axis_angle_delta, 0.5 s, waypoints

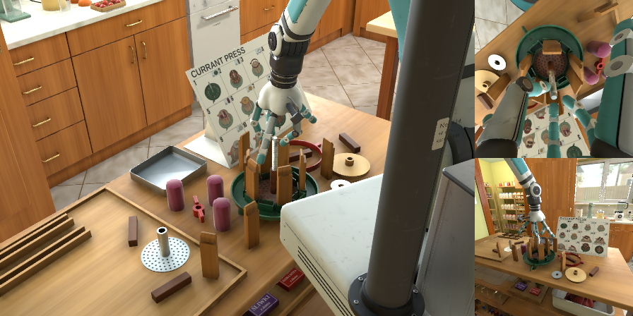R 551 22 204, 11 6 -99, 87 47 12, 31, tips 0 -23 147, 113 -37 129, 14 19 147, -14 19 147, -111 -36 131. Base. Camera -372 504 847, 77 -32 -56, -40 -92 -3

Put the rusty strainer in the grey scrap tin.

position: -0.1 0.0 -6.3; rotation: -0.04 -0.87 -0.50 0.1; gripper: 3.1; thumb: 0.0 0.0 0.0; index: 0.0 0.0 0.0; middle: 0.0 0.0 -0.1; ring: 0.0 0.0 0.0; little: -0.2 -0.1 -0.2
base: 0.0 0.0 0.0
